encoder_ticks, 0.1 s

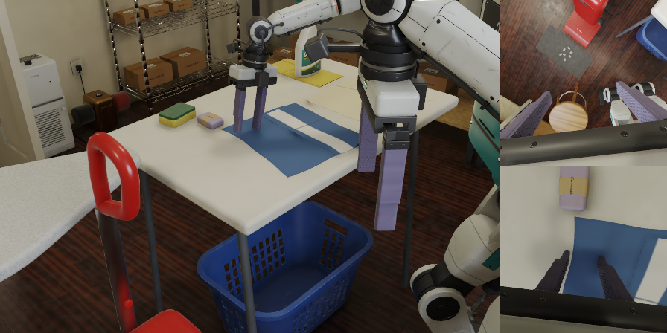R joints 87 43 -105 55 -76 65 -120, 616 -365 27, 15 13 -98, -76 -63 -19, 54. L joints 100 62 -72 102 -79 115 -137, 419 336 282, 0 0 -100, 0 -100 0, 128. Torso joints 328. Camera 561 944 687, 3 -86 -51, -100 -2 -3
3043,2534,848,2678,1187,2789,684,54,3191,2752,1229,3205,1152,3361,492,128,328

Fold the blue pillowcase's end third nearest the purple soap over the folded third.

3032,2412,834,2514,1182,2885,657,48,3190,2753,1228,3205,1152,3360,491,128,329
